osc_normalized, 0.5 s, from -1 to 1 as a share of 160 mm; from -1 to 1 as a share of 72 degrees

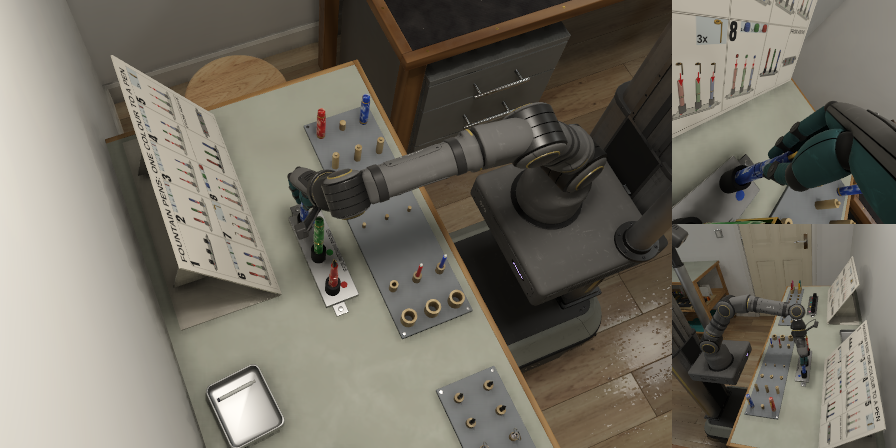R 564 -93 964, 0 0 -100, 19 -98 0, 5, tips 13 31 105, 17 47 106, 4 48 105. Base. Camera 776 476 2148, -19 -39 -90, -92 38 3

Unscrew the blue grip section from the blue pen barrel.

[-0.011, 0.000, -0.002, -0.001, -0.001, 0.556, 1.00, -0.001, 0.008, -0.004, 0.004, 0.006, 0.002, 0.000, 0.000, 0.000, 0.000, 0.000, 0.000]
